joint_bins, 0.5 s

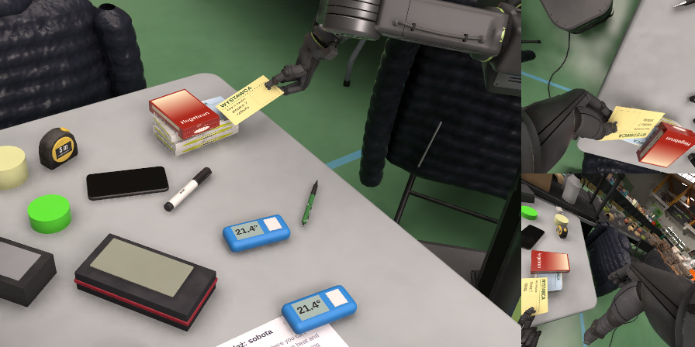R joints 117 26 -101 96 -101 76 -107, 566 -48 301, 0 0 -100, 100 0 0, 81, tips 13 -10 103, 18 89 104, 3 89 105, -11 90 102, -24 88 86. L joints 101 12 -120 107 57 -72 -50, 528 34 102, 90 30 -32, 25 25 94, 0, tips 13 -36 104, 19 -45 105, 5 -44 105, -8 -35 47, -18 -35 43. Torso joints 630. Camera 378 1234 817, 10 -78 -62, -98 -17 6

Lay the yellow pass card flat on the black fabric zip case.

128 128 128 128 128 128 128 255 128 128 128 128 128 128 128 128 128 128 128 128 128 128 128 143 145 124 145 127 135 127 0 128 128 128 128 128 128 128 128 128 128 128 128 128 128 128 128
